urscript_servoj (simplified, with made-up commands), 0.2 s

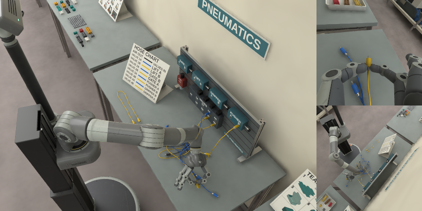R joints 30 81 40 79 116 -100 80, 629 -234 56, -15 -71 -69, -99 7 14, 6, tips 0 -17 159, 30 106 170, 0 12 160, -30 109 169. Torso joints 953. Base. Camera 299 -835 1515, 14 63 -76, 97 -24 -2
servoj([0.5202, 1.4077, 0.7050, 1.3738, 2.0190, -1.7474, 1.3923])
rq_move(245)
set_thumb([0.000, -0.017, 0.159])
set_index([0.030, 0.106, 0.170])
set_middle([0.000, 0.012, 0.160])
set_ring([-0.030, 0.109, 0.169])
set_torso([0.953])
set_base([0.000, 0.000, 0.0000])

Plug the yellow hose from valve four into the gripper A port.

rq_move(255)
set_thumb([0.000, -0.009, 0.154])
set_index([0.030, 0.102, 0.173])
set_middle([0.000, -0.002, 0.153])
set_ring([-0.030, 0.106, 0.171])
set_base([0.000, 0.000, -0.0001])
